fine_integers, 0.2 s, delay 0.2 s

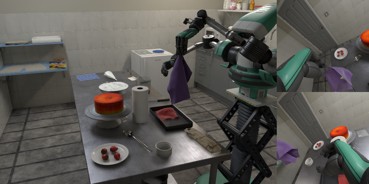R 430 -251 1174, 16 89 -42, 98 -17 0, 34, tips 15 22 125, 21 71 125, 4 71 125, -12 72 122, -27 74 110. L 508 22 1354, 16 5 -99, -95 -26 -17, 0, tips 16 -40 125, 21 -52 126, 4 -46 125, -13 -47 121, -28 -49 109. Base. Camera 1102 1166 1594, -28 -90 -34, -95 30 -1
43019,-25065,117381,-16778,-14062,-10697,3395,1476,2220,12453,2124,7126,12533,390,7104,12495,-1234,7180,12182,-2735,7363,10967,50828,2166,135358,-23865,18154,-1529,0,1578,-3986,12500,2112,-5222,12615,394,-4628,12534,-1274,-4705,12117,-2776,-4937,10929,0,0,0

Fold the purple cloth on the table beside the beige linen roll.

43040,-25279,117323,-16765,-14047,-10705,3410,1458,2195,12456,2122,7117,12580,387,7098,12498,-1237,7144,12185,-2728,7348,10967,50846,1948,135355,-23857,18143,-1509,0,1660,-5975,11687,2037,-3944,12098,455,-4171,12282,-1270,-4731,12155,-2767,-4961,10927,2,6213,-16
